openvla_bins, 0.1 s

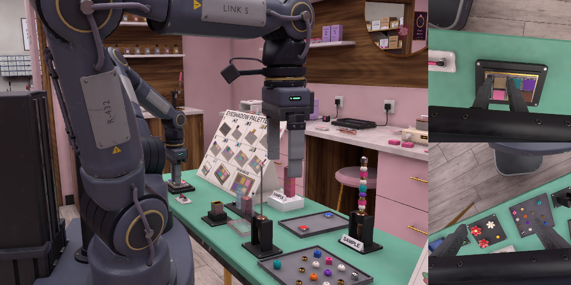R 114 29 659, 2 98 19, -12 -19 97, 110. L -139 136 1463, 2 98 19, -44 -16 88, 26. Base. Camera 451, -2 -98 -19

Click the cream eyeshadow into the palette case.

128 128 128 128 128 128 255 128 127 128 128 128 128 60 128 128 128
